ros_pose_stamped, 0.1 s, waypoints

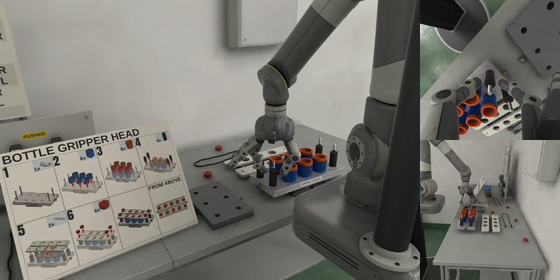R 359 26 103, 4 -4 -100, 78 63 0, 36, tips 0 -31 176, 30 125 157, 0 28 178, -30 125 157. Base. Camera -268 625 524, 80 -48 -36, -53 -85 -4
pose: {position: {x: 0.3590, y: 0.0261, z: 0.1030}, orientation: {x: 0.429, y: 0.903, z: -0.010, w: 0.026}}
gripper: {position: 0.0356}
thumb: {thumb_x: 0.0000, thumb_y: -0.0306, thumb_z: 0.1760}
index: {index_x: 0.0303, index_y: 0.1246, index_z: 0.1571}
middle: {middle_x: 0.0000, middle_y: 0.0284, middle_z: 0.1783}
ring: {ring_x: -0.0303, ring_y: 0.1248, ring_z: 0.1568}
base: {forward: 0.0000, left: 0.0000, turn_left: 0.000}

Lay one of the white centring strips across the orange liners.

pose: {position: {x: 0.3590, y: 0.0262, z: 0.1259}, orientation: {x: 0.429, y: 0.903, z: -0.011, w: 0.024}}
gripper: {position: 0.0355}
thumb: {thumb_x: 0.0000, thumb_y: -0.0307, thumb_z: 0.1759}
index: {index_x: 0.0303, index_y: 0.1240, index_z: 0.1577}
middle: {middle_x: 0.0000, middle_y: 0.0285, middle_z: 0.1783}
ring: {ring_x: -0.0303, ring_y: 0.1235, ring_z: 0.1581}
